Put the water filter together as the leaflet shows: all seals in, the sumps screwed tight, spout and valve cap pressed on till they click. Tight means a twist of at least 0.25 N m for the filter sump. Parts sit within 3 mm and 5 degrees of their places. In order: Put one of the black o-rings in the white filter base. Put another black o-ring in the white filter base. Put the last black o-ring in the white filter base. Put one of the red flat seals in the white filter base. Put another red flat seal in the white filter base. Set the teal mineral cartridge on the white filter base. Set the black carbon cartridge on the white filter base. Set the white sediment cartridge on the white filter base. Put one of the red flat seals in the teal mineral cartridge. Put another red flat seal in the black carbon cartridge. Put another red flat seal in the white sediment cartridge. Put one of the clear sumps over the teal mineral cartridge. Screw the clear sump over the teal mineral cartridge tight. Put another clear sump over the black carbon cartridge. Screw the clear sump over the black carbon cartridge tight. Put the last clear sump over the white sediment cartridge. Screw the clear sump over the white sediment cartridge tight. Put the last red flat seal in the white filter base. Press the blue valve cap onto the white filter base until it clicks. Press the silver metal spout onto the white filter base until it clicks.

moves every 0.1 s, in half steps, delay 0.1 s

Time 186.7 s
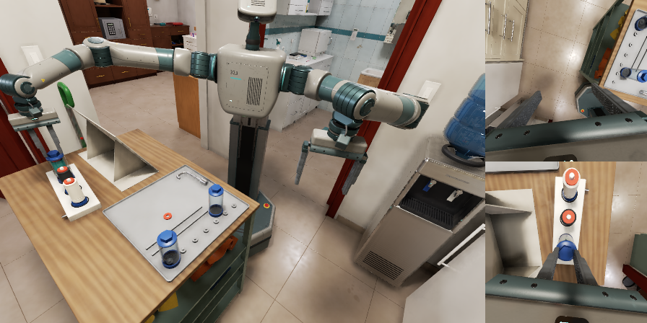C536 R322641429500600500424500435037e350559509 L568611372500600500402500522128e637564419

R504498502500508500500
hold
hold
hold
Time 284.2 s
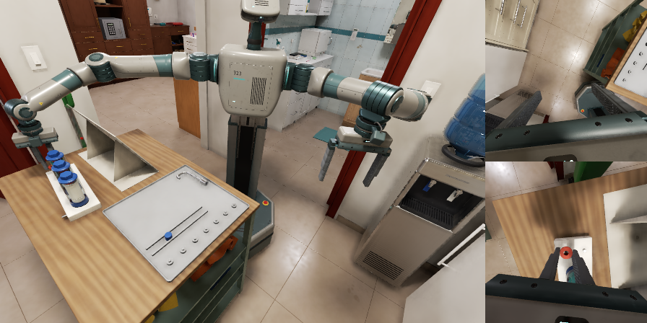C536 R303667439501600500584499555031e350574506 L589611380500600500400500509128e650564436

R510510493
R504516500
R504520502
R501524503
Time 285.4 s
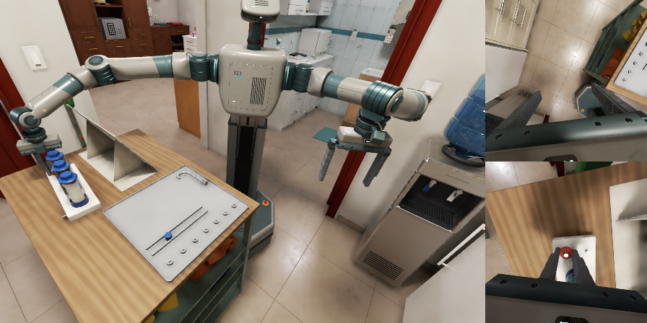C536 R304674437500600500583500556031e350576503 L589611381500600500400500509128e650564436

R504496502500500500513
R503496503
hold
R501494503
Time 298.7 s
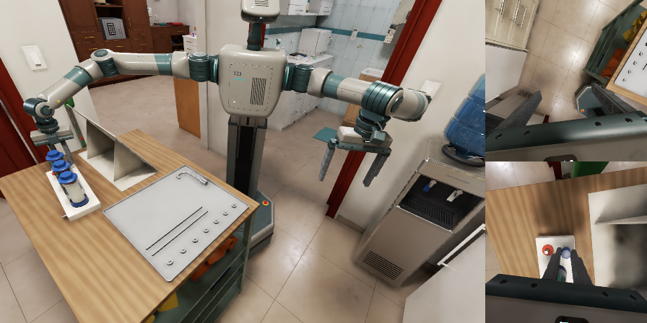C536 R313669447500600501580499560024e348573519 L589611380500600500400500509128e650564436

R504520502
R504520500
R504518500
R504516500
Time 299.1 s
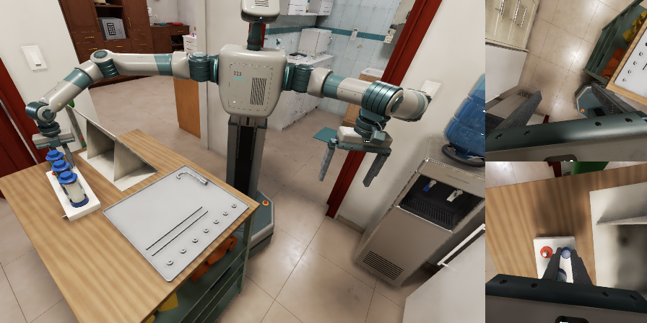C536 R313672447500600501580499560024e348574518 L589611380500600500400500509128e650564436

R504518502
hold
hold
hold
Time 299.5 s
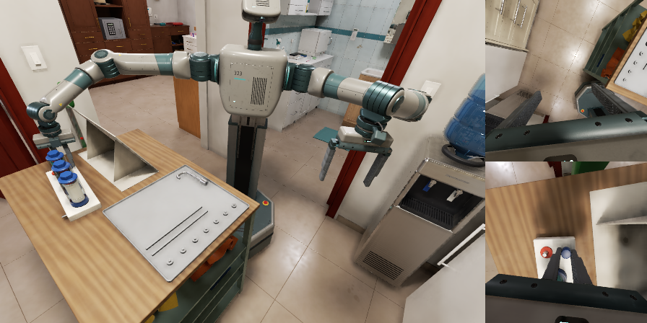C536 R313672447499600500581500559024e348574518 L589611381500600500400500509128e650564435

R504516502
R504514502
R504508502
R502502501
R502496501
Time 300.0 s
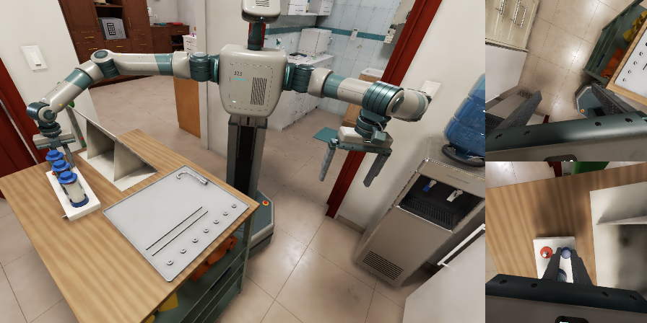C536 R313673447500600500580500559024e348574518 L589611381500600500400500509128e650564436

R502494501
R500492500
hold
hold
R502492501500500500515
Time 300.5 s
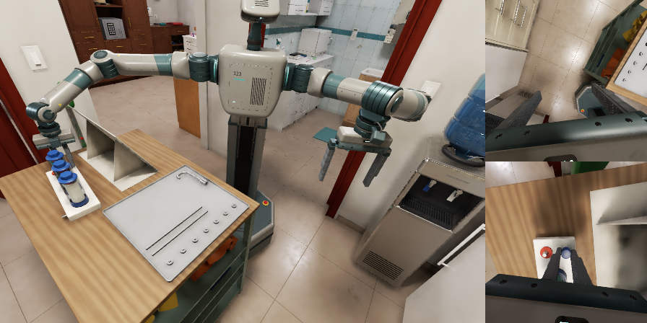C536 R313673447500600500580500560024e348574518 L589611380500600500400500509128e650564436

R502492501500500500513
hold
R502496501
R502496501
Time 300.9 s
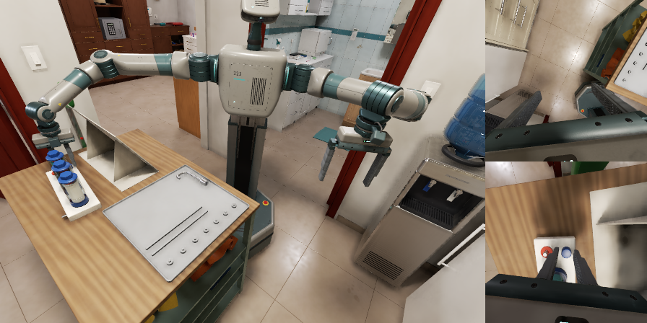C536 R313672447500600500580499559037e348574518 L589611380500600500400500509128e650564436

R502480501
R502460501
R503424503
R505392504
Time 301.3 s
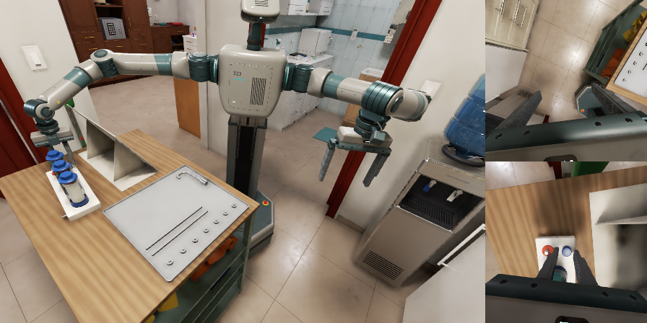C536 R313668447500600501580499560037e348573519 L589611380500600500400500509128e650564436

R505368504
R510358502
R523360493500500500500
R543368478498500499503
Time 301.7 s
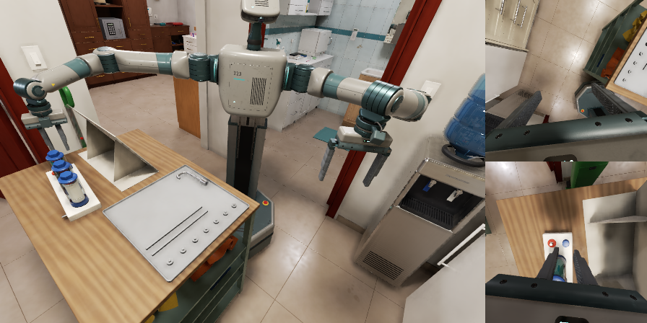C536 R314644447500600500580500559037e348570525 L589611381500600500400500509128e650564436

R572394458495496496500
R597422441493494492495
R613456428491492491500
R620478423491492491500
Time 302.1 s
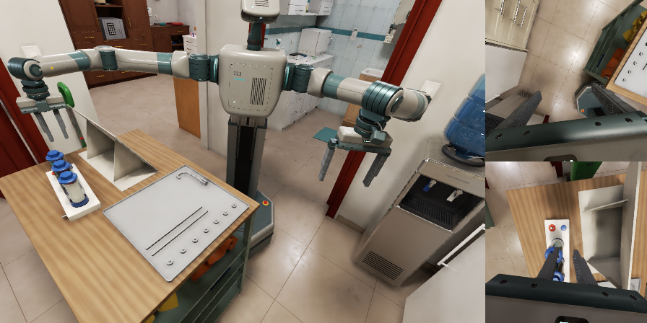C536 R326630440502600497579500561035e348569524 L589611381500600500400500509128e650564436

R622490423491492491500
R622492423491492491500
R622494423491492491500e502490446 Le496500498
R626496425491492491497
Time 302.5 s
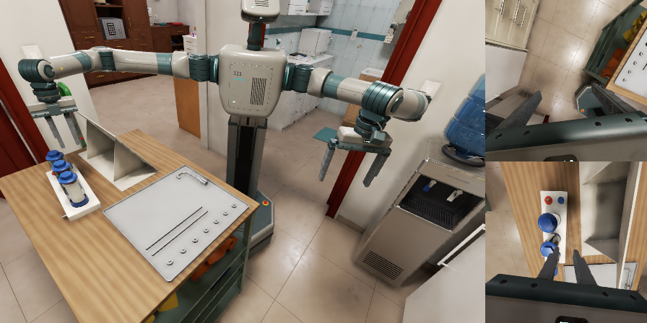C536 R346628426507599492576500565035e348569518 L589611380500600500400500509128e650564436

R630496431489492491500
R635498438490492489500
R639504449490492489500
R642510458490492489500e508498453 Le496502498
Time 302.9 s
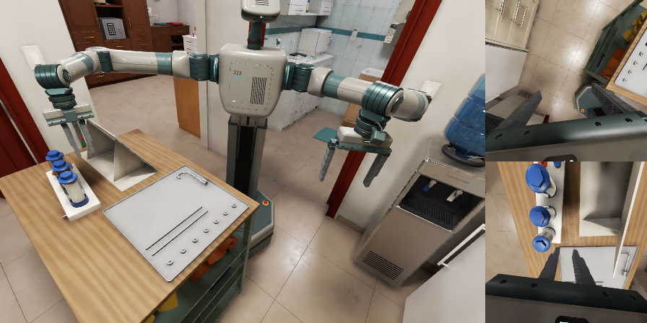C536 R369628414513598487573500568032e349568509 L589611380500600500400500509128e650564436

R642516472489490491500e506496461
R641520484490492489497
R641526498492492490507
R639532508492492490500
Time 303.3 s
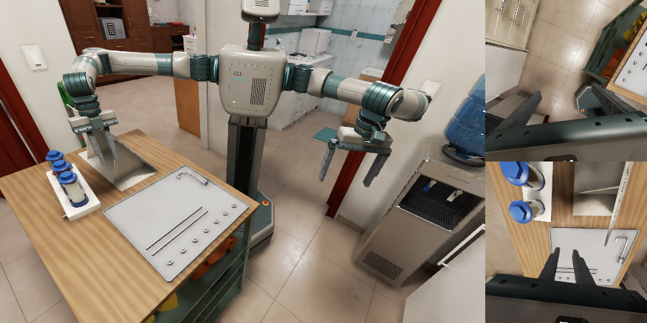C536 R396632409519596482569500572032e350568501 L589611380500600500400500509128e650564436

R640536515492492490500
R639534519490492489505
R640534519492492490500
R639534519492492490500e513510447
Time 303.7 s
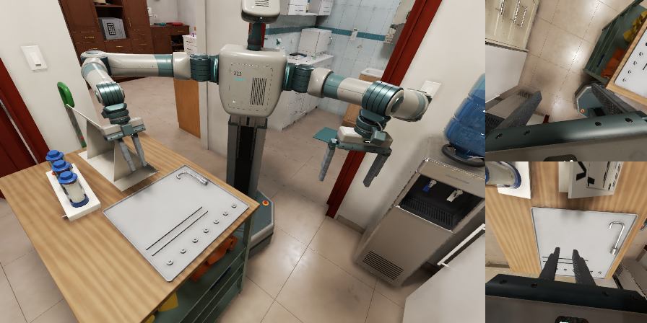C536 R417637412525594478566500575027e351569497 L589611380500600500400500509128e650564436

R637536518492492490500
R631536515492492490500
R621532515493492490500
R602526513495494491500
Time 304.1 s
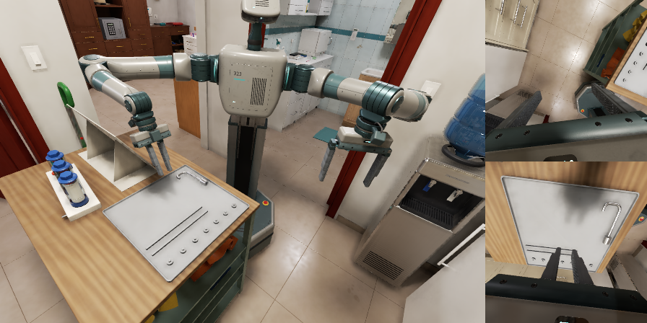C536 R442644415531592475562500578027e355573485 L589611380500600500400500509128e650564436

R574518511496496494503
R549512509
R524504506497498497496
hold
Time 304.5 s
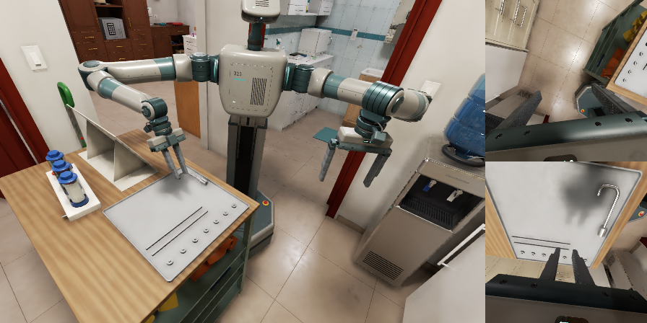C536 R452647416534590474561500579030e358575479 L589611380500600500400500509128e650564436

hold
R501498503500500500506
hold
hold
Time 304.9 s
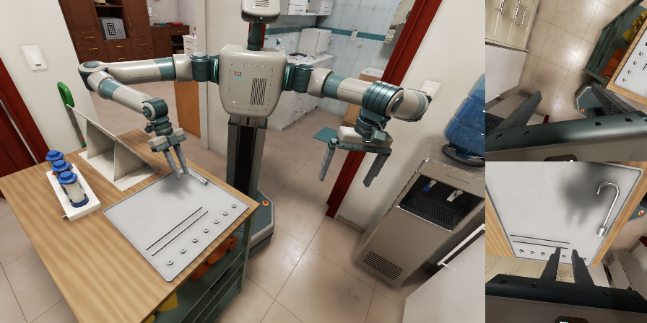C536 R453647416535590474561500579026e358576479 L589611381500600500400500509128e650564436

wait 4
R499500502
R497502501
hold
hold
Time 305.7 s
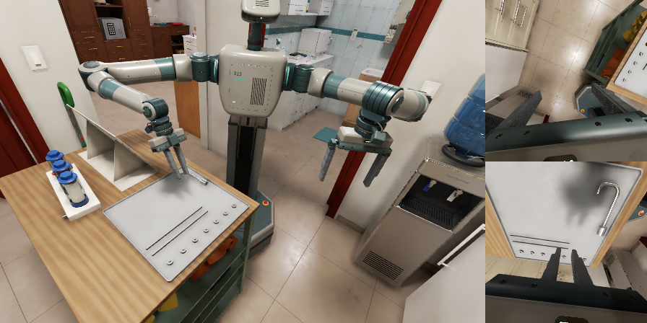C536 R453647416535590474561500579026e358576479 L589611380500600500400500509128e650564436

hold
R501498503
R504500506501498498500
R511506514502494496500e498496499
R521514527502490490500
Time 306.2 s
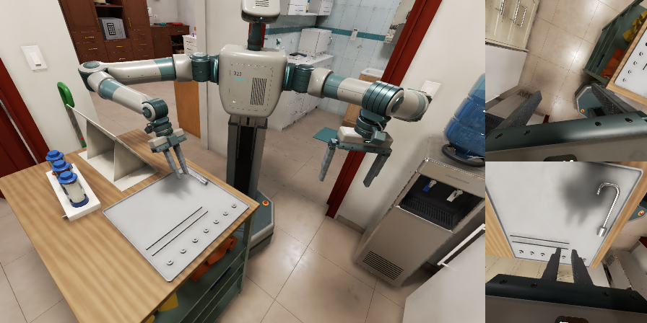C536 R453648417536590475560499580026e358576479 L589611380500600500400500509128e650564436

R532522541503484484500
R543530555504478477500e494514517
R554532566504474471500e494516519
R561532574502474466500e490522526
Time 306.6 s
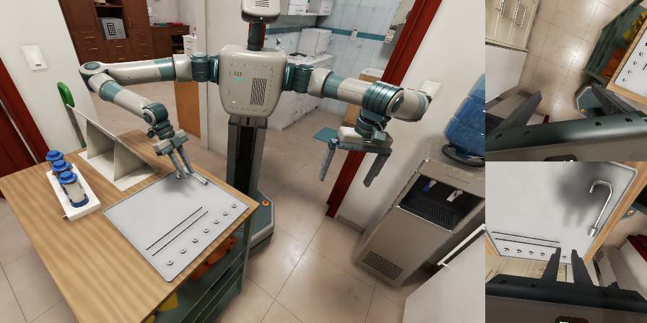C536 R460653425548586481550491586026e357578482 L589611380500600500400500509128e650564436

R564528577500476461500e491528531
R564522577496480456500e491528535
R558516570490486454500e489522539
R550510564487494455500e487520543
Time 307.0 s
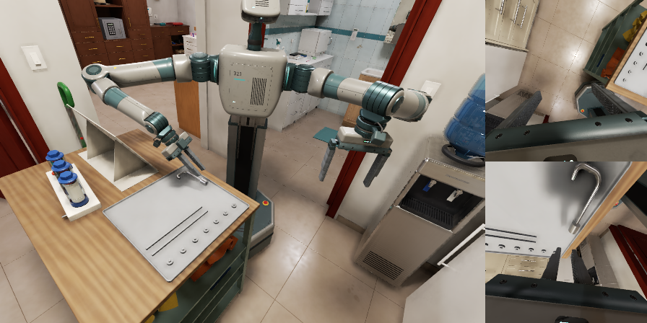C536 R469657436567573488536482592026e355581486 L589611380500600500400500509128e650564436

R538508552484504458500e488522545
R524506539482512463500e490522546
R507510527478518470500e489520548
R492514518477524479500e491516544
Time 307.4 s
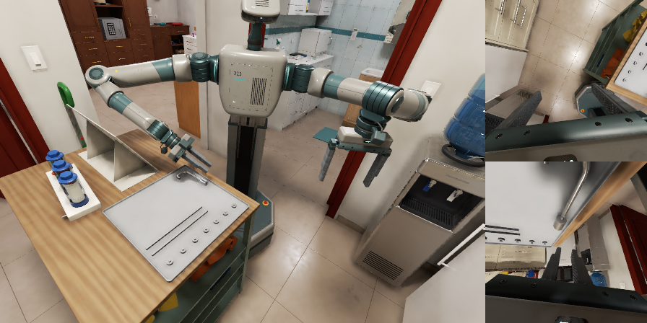C536 R475659444582554480534483593026e353585494 L589611380500600500400500509128e650564436

R479520512478528486500
R469524510481530494500e494510537
R461526509482530501500e496508533
R457530507486528507500
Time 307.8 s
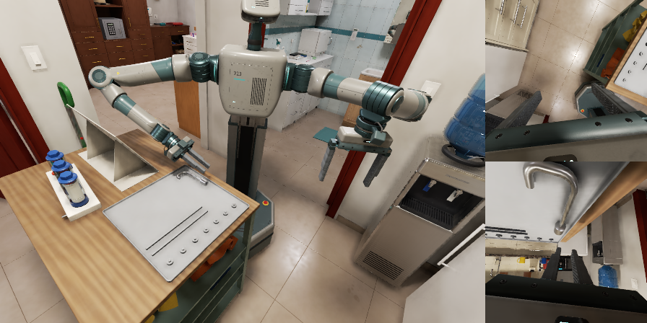C536 R470663446580543458549492587026e351587503 L589611380500600500400500509128e650564436

R459528508490524508500
R464524508492518507500
R473518507495512506500
R484510506
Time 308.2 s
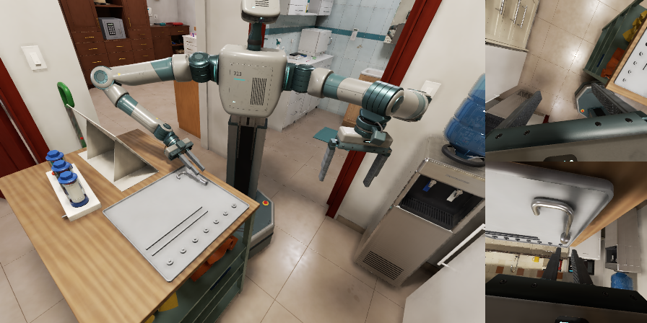C536 R464667447573544447560499580026e351588507 L589611380500600500400500509128e650564436

hold
R499500502499502502500
hold
hold
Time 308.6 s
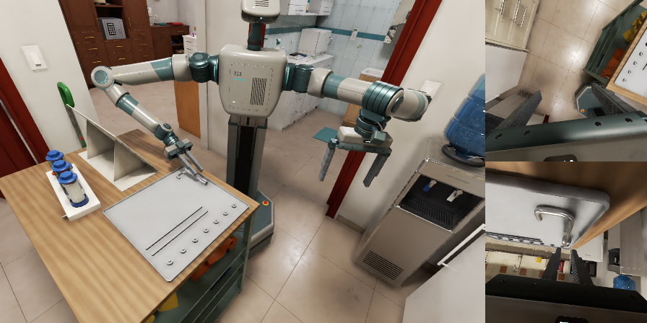C536 R463668448571544446561500579026e351588508 L589611380500600500400500509128e650564436

hold
R499510502500500500495
R498524499500498500493e504520500
R500534500
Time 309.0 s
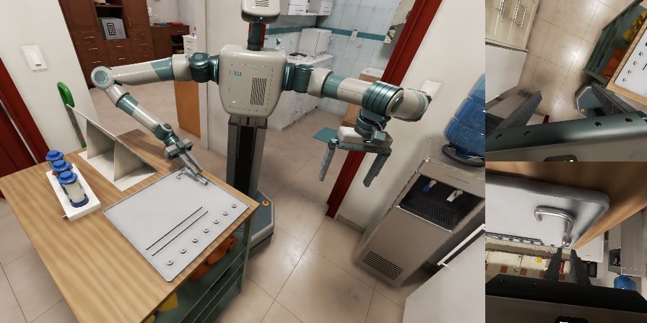C536 R463669447571544445561500579019e351588508 L589611380500600500400500509128e650564436

R499538502
R501536503
R499534502
R502524501
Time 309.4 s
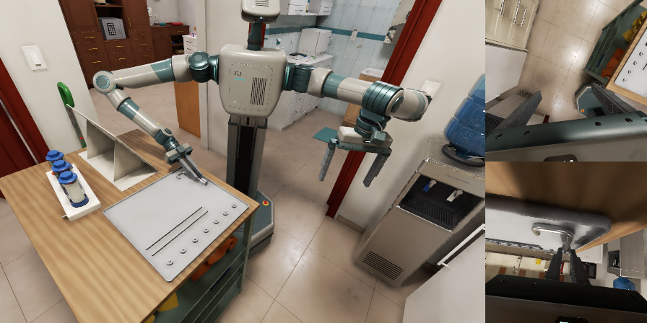C536 R463675447572544446560500580019e352592507 L589611380500600500400500509128e650564436

R500514500
R500506500
hold
R499500502
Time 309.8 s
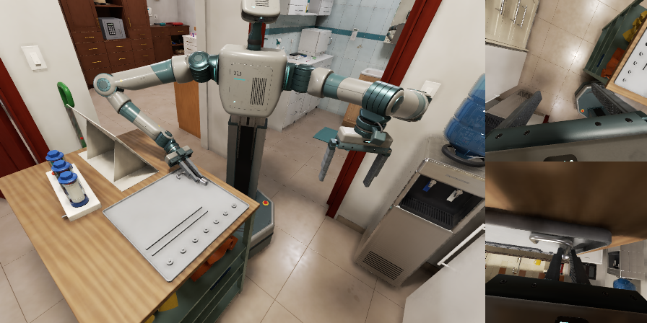C536 R463678447572544446560500580019e352594505 L589611380500600500400500509128e650564436

R499498502500500500481
hold
hold
hold
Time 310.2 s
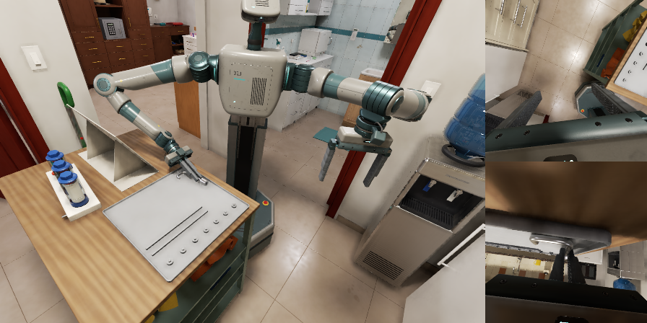C536 R462678447572544446560500580009e352594505 L589611380500600500400500509128e650564436

R501496503
R501486503
R501474503
R501456503
R502444501
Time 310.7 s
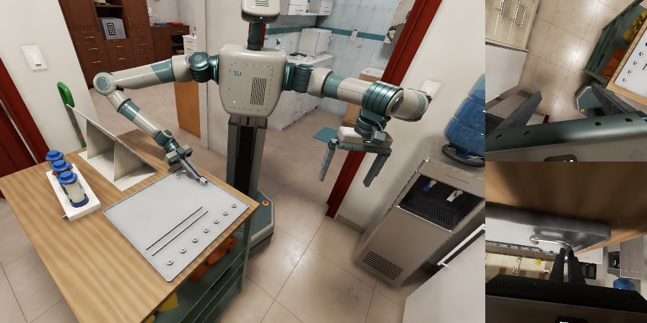C536 R462676447572544446560500580009e352593506 L589611380500600500400500509128e650564436

R502442501
R502450501
R501466503
R501480503
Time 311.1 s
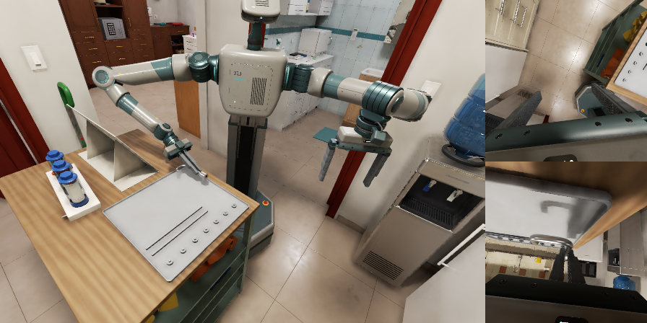C536 R462667447571544446560500580009e350588510 L589611380500600500400500509128e650564436

hold
hold
hold
R495496478498510499500
R485492451498520499500
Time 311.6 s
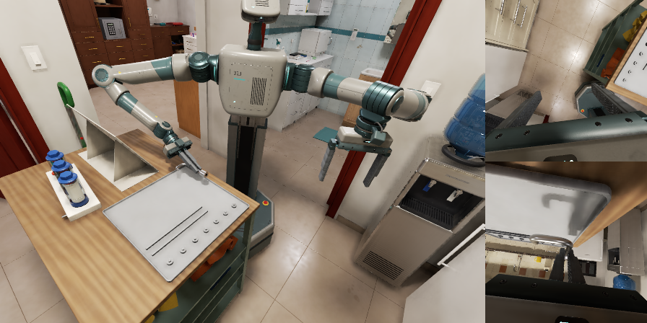C536 R462666447572544446560500580009e350587511 L589611380500600500400500509128e650564436

R475488419497530501500
R467486397499538502500e511506441
R463484387499542502500e513506431
R459482383500544504500e516504426
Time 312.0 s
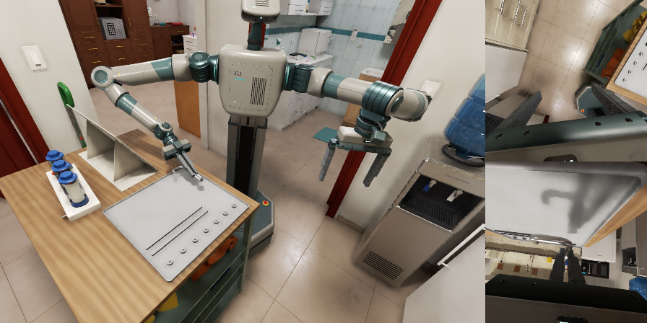C536 R458664433561544434573500568009e352588503 L589611380500600500400500509128e650564436

R453476385500544504500e517498429
R450470387502544505500
R442464390506544507500
R437460392508544506500
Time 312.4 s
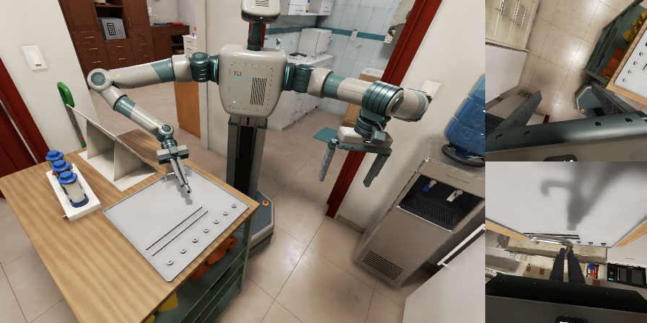C536 R452661415544545422587502550009e354588494 L589611380500600500400500509128e650564436

R428454402512542508500
R421450412515542507500
R414446424518540508500e507436459
R409444435521540507500e507430466
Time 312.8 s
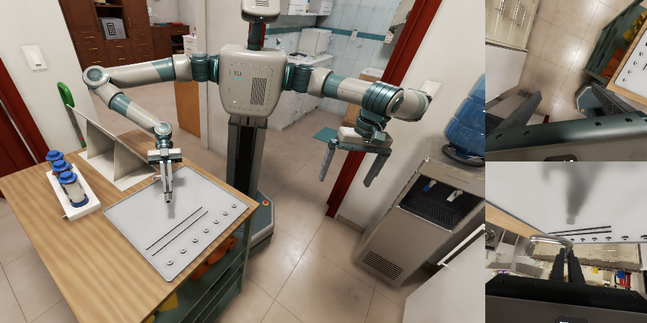C536 R438653396519553417597503524009e356579484 L589611380500600500400500509128e650564436

R405442444522538505500e504426476
R399440452524536504500
R394440459525536503500
R392440467526534501500
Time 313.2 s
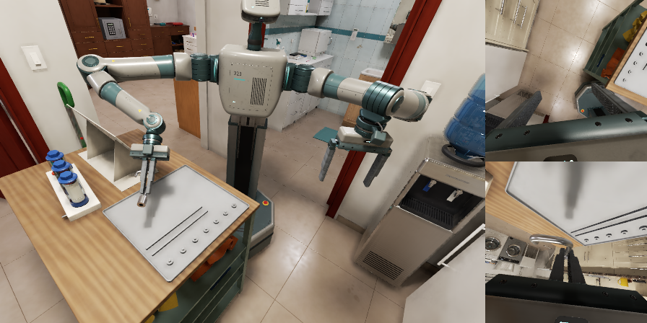C536 R422643385500564423600504503009e356567482 L589611380500600500400500509128e650564436

R391438475528534497500
R389436479528534497500
R388438485528532495500
R391442488528530495500
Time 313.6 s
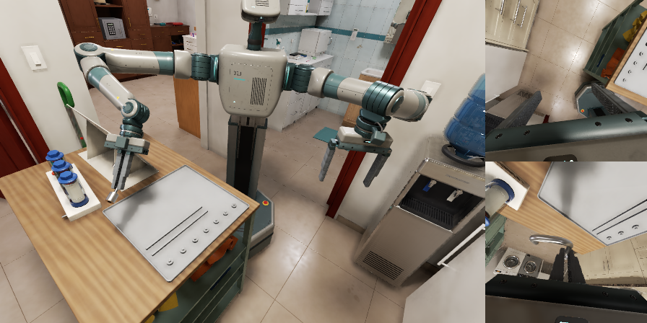C536 R405635381488574434599504486009e356560484 L589611380500600500400500509128e650564436

R403450491525526494500
R422456493520522494500e508468493
R451472498
R477484498505508498500
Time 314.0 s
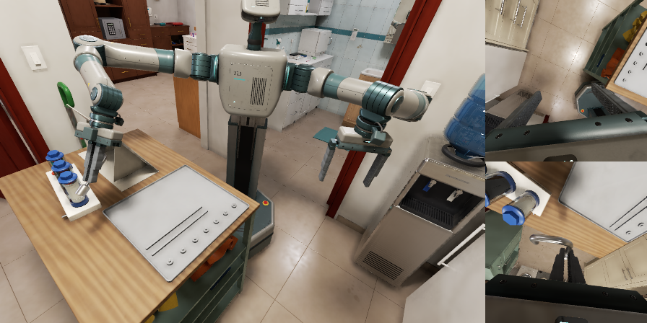C536 R388626378482584449596503471009e356554485 L589611380500600500400500509128e650564436

R495494502
hold
hold
hold
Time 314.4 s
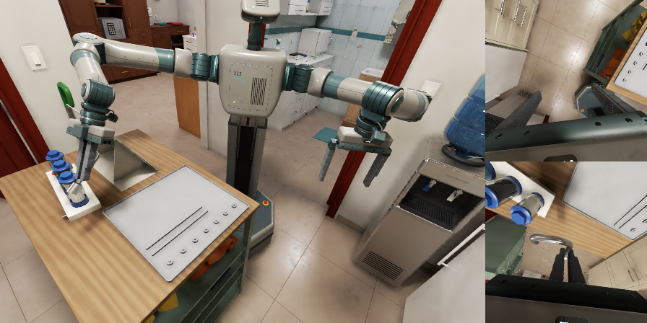C536 R385624378481585452595503468009e357552484 L589611380500600500400500509128e650564436

B496496504
B489489510
B481480518
B475472525
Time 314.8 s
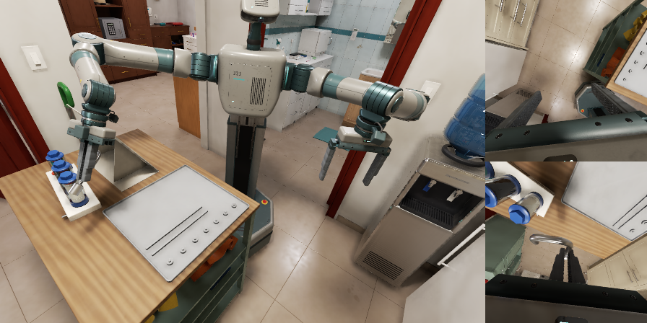C536 R386625378481585452595504470009e356552484 L590611384500600501400500507128e650564439

B468464532
B462458537
B458453541
B456450545
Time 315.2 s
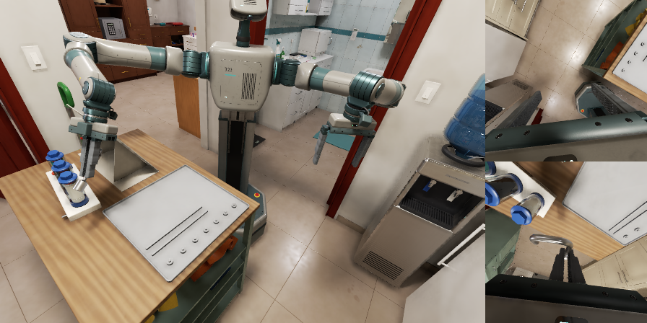C536 R387624382487585449598503480009e345552484 L589611411500600500400500497128e643564474

B454447547
B454447547
B455448546
B457450544
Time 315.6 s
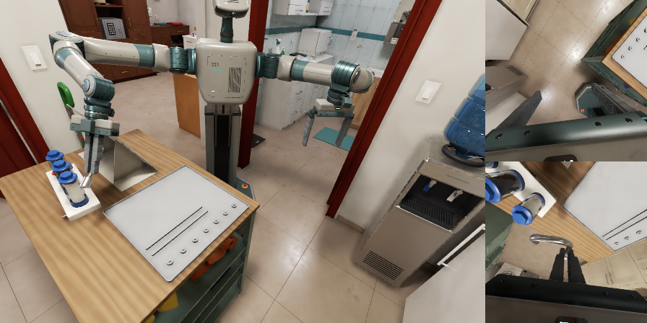C536 R388624386493585448600503492009e336552483 L585611438500600500401500485128e633564502

B459454541
B464460536
B470467530
B476474523
